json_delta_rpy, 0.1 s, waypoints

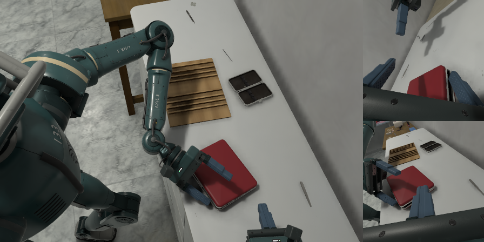R 581 46 927, -19 89 -40, 98 21 1, 0. L 467 105 867, 88 -40 -24, -39 -35 -85, 104. Base. Camera 422 -244 1747, -8 52 -85, 99 16 1

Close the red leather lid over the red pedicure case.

{"right": {"position": {"x": -0.6, "y": 0.7, "z": -0.8}}, "left": {"position": {"x": -11.3, "y": -9.7, "z": -1.0}, "rotation": {"roll": 0.1, "pitch": -0.1, "yaw": 0.0}}, "base": {"forward": 0.2, "left": -0.2, "turn_left": 0.0}}
